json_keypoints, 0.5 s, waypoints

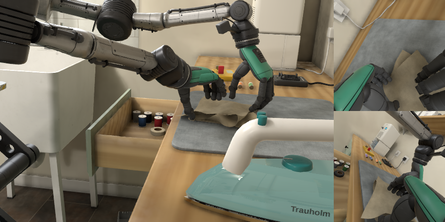R 571 146 214, 24 39 -89, 47 75 46, 63, tips 15 7 124, 21 85 125, 4 85 125, -13 86 122, -28 88 109. L 676 208 214, -28 17 -95, -83 46 32, 48, tips 15 -15 125, 21 -78 126, 4 -78 125, -13 -79 122, -27 -81 109. Camera 607 -720 471, -13 94 -31, 99 15 3
{"right": {"points": [541.8, 99.5, 320.1, 551.1, 115.2, 194.4, 590.4, 177.7, 232.6], "thumb": [15.2, 7.4, 124.2], "index": [20.9, 85.4, 125.4], "middle": [4.1, 85.4, 125.2], "ring": [-12.5, 86.0, 121.7], "little": [-27.7, 87.9, 109.3]}, "left": {"points": [708.9, 187.5, 327.9, 647.7, 223.2, 225.3, 703.7, 192.2, 203.4], "thumb": [15.0, -15.0, 124.8], "index": [20.7, -77.9, 125.8], "middle": [3.8, -77.5, 125.4], "ring": [-12.9, -78.9, 121.6], "little": [-27.2, -80.8, 109.0]}}

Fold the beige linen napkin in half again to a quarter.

{"right": {"points": [531.4, 87.4, 318.4, 540.0, 102.6, 192.3, 580.3, 166.3, 231.3], "thumb": [15.5, 5.4, 124.2], "index": [20.9, 85.6, 125.4], "middle": [4.1, 85.6, 125.3], "ring": [-12.5, 86.1, 121.7], "little": [-27.6, 87.8, 109.3]}, "left": {"points": [708.9, 187.5, 324.3, 646.3, 223.8, 222.4, 704.0, 191.4, 199.5], "thumb": [14.7, -14.4, 124.7], "index": [20.8, -78.6, 125.8], "middle": [4.1, -84.6, 126.3], "ring": [-12.8, -78.7, 121.6], "little": [-27.1, -80.9, 109.0]}}
